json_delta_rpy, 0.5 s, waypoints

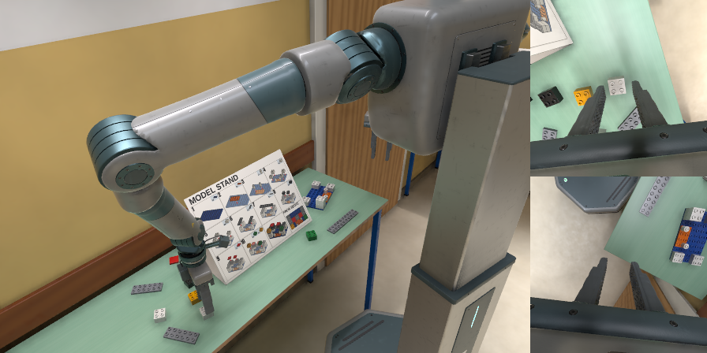R 362 -199 209, 0 0 -100, 83 56 0, 39. L 236 580 55, 0 0 -100, -100 2 0, 46. Base. Camera -449 701 853, 76 -39 -52, -49 -87 -8

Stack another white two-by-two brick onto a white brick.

{"right": {"position": {"x": 0.0, "y": -0.3, "z": -0.1}, "rotation": {"roll": 0.1, "pitch": 0.0, "yaw": 0.0}, "grip": 0.30}, "left": {"position": {"x": 3.8, "y": 4.3, "z": -34.8}, "rotation": {"roll": 0.4, "pitch": 0.0, "yaw": 0.0}}, "base": {"forward": 0.1, "left": -0.1, "turn_left": 0.0}}
